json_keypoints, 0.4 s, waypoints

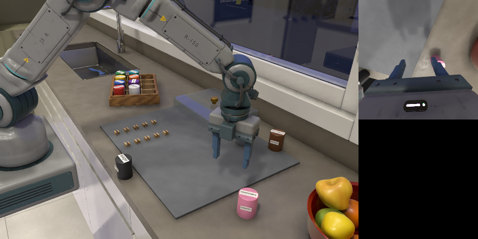R 489 -371 110, 2 1 -100, 40 -92 0, 69. Base. Camera 12 -847 563, 49 74 -46, 83 -56 0
{"arm": {"points": [487.1, -372.0, 230.4, 471.1, -330.0, 110.6, 507.0, -411.5, 110.3]}, "base": [0.0, 0.0, 0.000]}

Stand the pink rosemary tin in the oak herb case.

{"arm": {"points": [475.4, -453.7, 214.9, 458.0, -412.6, 94.9, 493.9, -494.1, 94.9]}}
